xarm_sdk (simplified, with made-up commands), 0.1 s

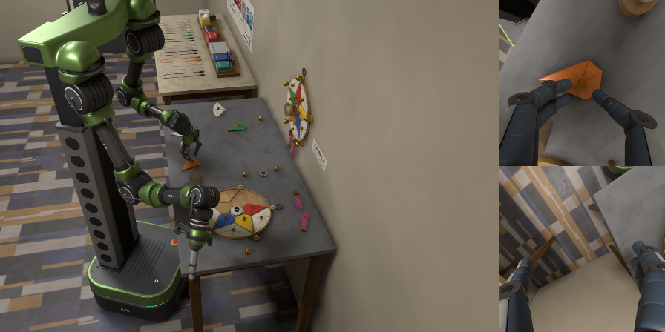R 520 -450 972, 0 0 -100, 0 100 0, 126, tips 0 -75 146, 12 74 147, -12 74 147. L 257 205 856, 0 0 -100, 46 89 0, 27, tips 0 22 145, 12 -21 147, -12 -22 146. Base. Camera 839 -1263 2110, -15 75 -64, 97 23 4
right.set_servo_cartesian([520.2, -449.9, 972.5, 179.9, -0.3, 179.7])
right.set_gripper_position(850)
right.move_thumb(0.0, -74.9, 145.6)
right.move_index(11.5, 73.7, 146.7)
right.move_middle(-11.5, 73.7, 146.7)
left.set_servo_cartesian([257.4, 205.1, 856.1, -179.9, 0.1, 152.8])
left.set_gripper_position(181)
left.move_thumb(0.0, 22.4, 145.3)
left.move_index(11.5, -21.4, 146.7)
left.move_middle(-11.5, -21.7, 146.5)
base.move(0.0, 0.0, 0.0)

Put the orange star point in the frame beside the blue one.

right.set_servo_cartesian([520.1, -450.0, 972.6, 180.0, -0.3, 179.7])
right.move_thumb(0.0, -74.8, 145.6)
right.move_index(11.5, 73.6, 146.8)
right.move_middle(-11.5, 73.6, 146.8)
left.set_servo_cartesian([257.7, 206.1, 853.8, -179.9, 0.1, 152.8])
left.set_gripper_position(179)
left.move_thumb(0.0, 22.3, 145.3)
left.move_index(11.5, -21.3, 146.8)
left.move_middle(-11.5, -21.5, 146.5)
base.move(0.1, 0.1, 0.0)
